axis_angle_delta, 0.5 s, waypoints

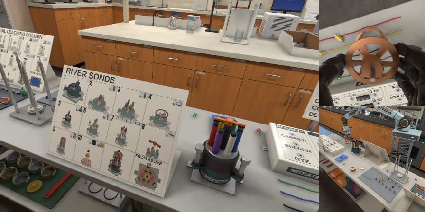R 276 -845 148, 0 0 -100, 55 84 0, 97, tips 0 -60 176, 30 50 178, 0 60 178, -30 51 178. Base. Camera 3 -413 480, 86 6 -51, 11 -99 6

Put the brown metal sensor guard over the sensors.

position: 2.1 3.6 13.9; rotation: 0.02 0.02 1.00 12.9; gripper: 8.2; thumb: 0.0 2.3 -0.2; index: 0.0 -1.2 -0.1; middle: 0.0 -1.5 0.0; ring: 0.0 -1.2 -0.1
base: 0.0 0.0 0.0
